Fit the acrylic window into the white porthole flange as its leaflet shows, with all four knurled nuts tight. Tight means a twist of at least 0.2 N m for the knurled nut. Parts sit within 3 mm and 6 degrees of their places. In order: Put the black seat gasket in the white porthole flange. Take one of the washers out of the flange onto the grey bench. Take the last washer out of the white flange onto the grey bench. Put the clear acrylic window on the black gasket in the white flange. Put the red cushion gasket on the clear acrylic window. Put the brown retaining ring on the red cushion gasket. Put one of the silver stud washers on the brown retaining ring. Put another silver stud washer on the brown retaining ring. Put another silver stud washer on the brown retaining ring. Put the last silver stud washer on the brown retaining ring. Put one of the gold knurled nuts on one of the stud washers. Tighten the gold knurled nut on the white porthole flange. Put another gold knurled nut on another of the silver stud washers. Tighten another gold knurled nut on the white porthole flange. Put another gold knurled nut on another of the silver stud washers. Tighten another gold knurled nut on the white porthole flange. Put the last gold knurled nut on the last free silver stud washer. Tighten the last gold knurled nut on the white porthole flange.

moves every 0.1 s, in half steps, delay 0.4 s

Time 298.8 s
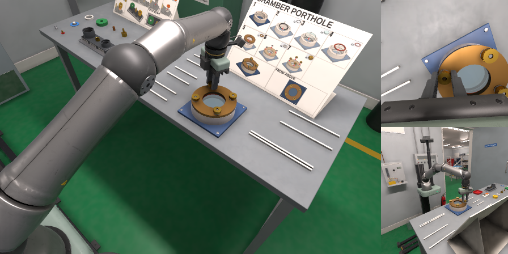C549 R519640419500600500541500409024e469570344

R500500500500606500500
R500502500500606500500
R500502500500606500500
R500502500500606500500
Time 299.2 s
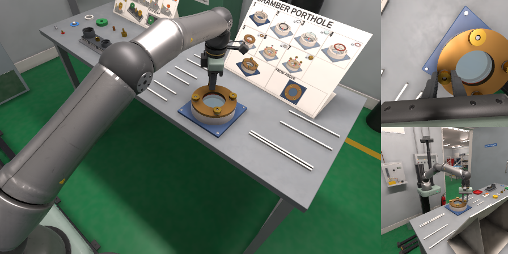C549 R519640418500600500481500402024e468570345

R500502500500606500500e482500513
R500502500500606500500
R500502502500604500500
R500502502500604500500
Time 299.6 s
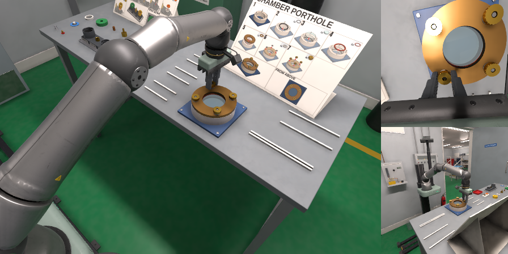C549 R519640418500600500416500446024e465569347

R500502502500606500500
R500502500500606500500
R500502500500606500500
R500502500500606500500
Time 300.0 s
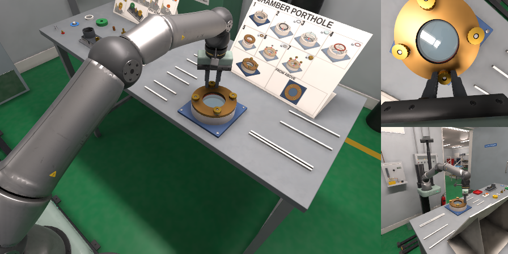C549 R519640418500600500403500523024e462570350

R500502500500606500500
R500502500500606500500
R500502500500606500500
R500502500500604500500
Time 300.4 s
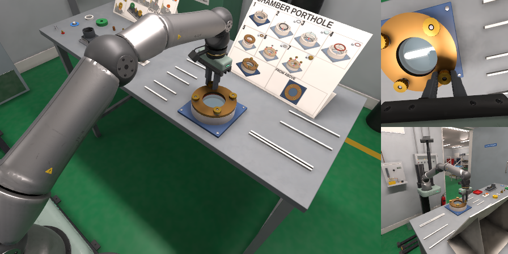C549 R519641419500600500450500587024e459570351

R500502500500604500500
R500502500500606500500
R500502500500606500500
R500502500500606500500
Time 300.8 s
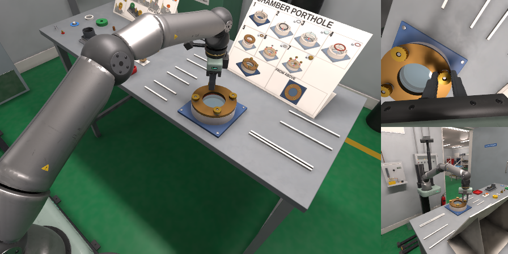C549 R519641419500600500528500596024e457571353

R500502500500606500500
R500502500500606500500
R500502500500598500500
R500502500500560500500
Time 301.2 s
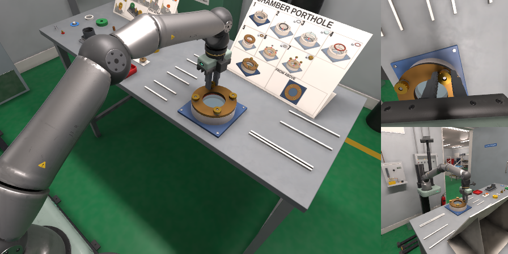C549 R519641419500600500593500537024e455572355

R500502500500522500500
hold
hold
R500502500500486500515e497504505
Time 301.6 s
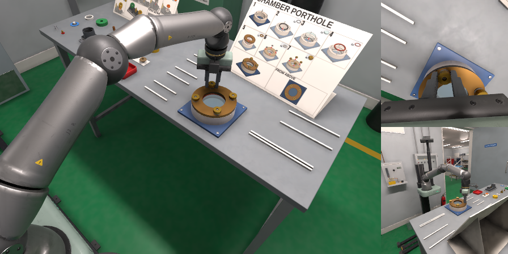C549 R519641419500600500598500482024e454573357

R500502500500466500510
R500500500500436500500
R502498500500408500500
R502500500500396500500
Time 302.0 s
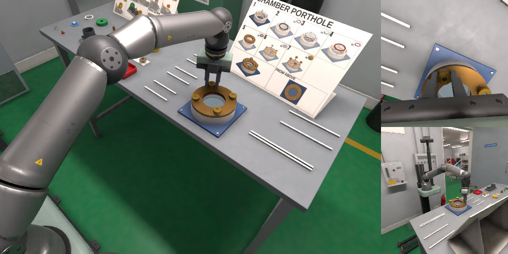C549 R519641419500600500599500484038e453574357

R500500500500396500500
R498498500500394500500
R500498500500394500500
R500500500500394500500
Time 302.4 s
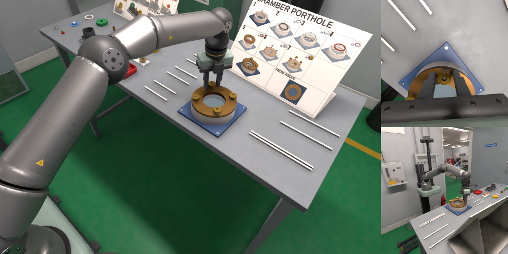C549 R519641419500600500585500553034e455573356

R500500500500394500500
R500500500500394500500
R500500500500396500500
R500500500500396500500
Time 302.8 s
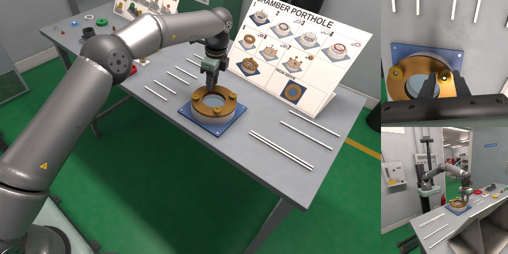C549 R519641419500600500530500595034e457571353

R500500500500394500500
R500500500500394500500
R500500500500394500500
R500500500500394498500
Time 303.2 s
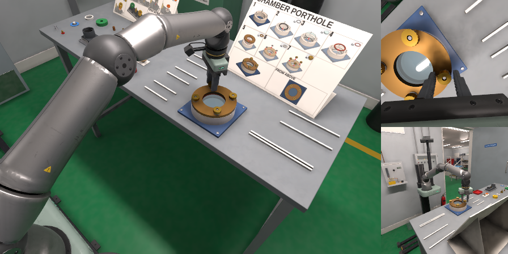C549 R519641419500600500452500588034e460570351

R502500500500394498500
R500500500500394500500
R500500500500396500500e507500495
R500500500500394500500
